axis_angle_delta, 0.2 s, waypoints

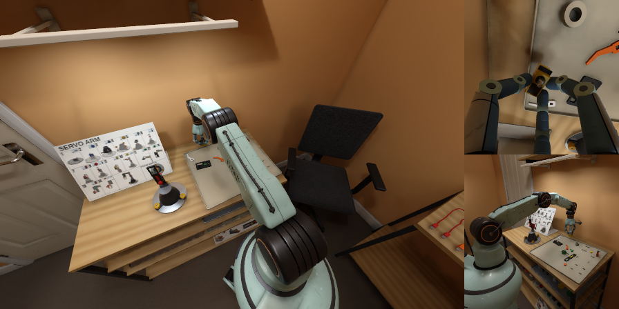R 636 -253 882, 0 -1 -100, -77 64 -1, 18, tips 0 -23 146, 11 8 145, -11 9 145. Base. Head -48 48. Camera 23 151 1553, 45 -50 -74, -74 -67 0

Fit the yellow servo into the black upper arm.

position: 0.0 0.0 0.5; rotation: 0.33 0.94 0.01 0.1; gripper: 0.4; thumb: 0.0 0.8 -0.3; index: -0.4 -0.4 -0.2; middle: 0.5 -0.5 -0.3
